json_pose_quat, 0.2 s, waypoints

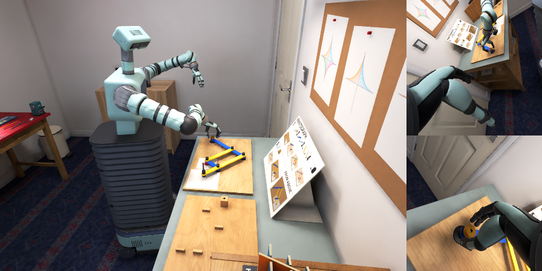R 477 -26 52, 0 -1 -100, 100 2 0, 37, tips 13 14 104, 18 64 105, 4 64 105. L 420 370 272, 0 0 -100, -50 87 0, 81, tips 13 10 103, 18 -89 104, 3 -90 105. Base. Camera 344 -1304 734, 5 88 -46, 100 -8 -5
{"right": {"position": [0.477, -0.026, 0.052], "rotation": [0.004, 0.699, 0.716, -0.001], "gripper": 0.037, "thumb": [0.013, 0.014, 0.104], "index": [0.018, 0.064, 0.105], "middle": [0.004, 0.064, 0.105]}, "left": {"position": [0.420, 0.370, 0.272], "rotation": [0.001, -0.259, 0.966, 0.001], "gripper": 0.081, "thumb": [0.013, 0.010, 0.103], "index": [0.018, -0.089, 0.104], "middle": [0.003, -0.090, 0.105]}, "base": [0.000, 0.000, 0.000]}

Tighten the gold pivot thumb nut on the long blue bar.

{"right": {"position": [0.477, -0.027, 0.053], "rotation": [0.000, 0.640, 0.768, -0.001], "thumb": [0.013, 0.015, 0.104], "middle": [0.004, 0.063, 0.105]}, "left": {"position": [0.420, 0.369, 0.273]}}
